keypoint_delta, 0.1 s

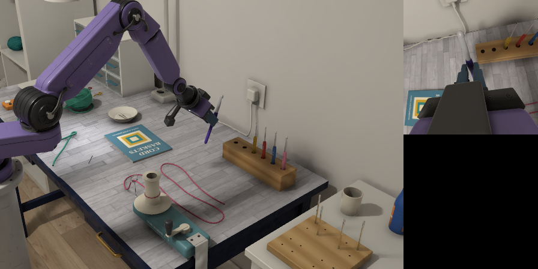R 40 665 1308, 48 73 48, 67 4 -74, 15. Camera 813, 1 48 88, 100 -2 0

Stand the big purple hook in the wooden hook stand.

R513510495525472511519471518
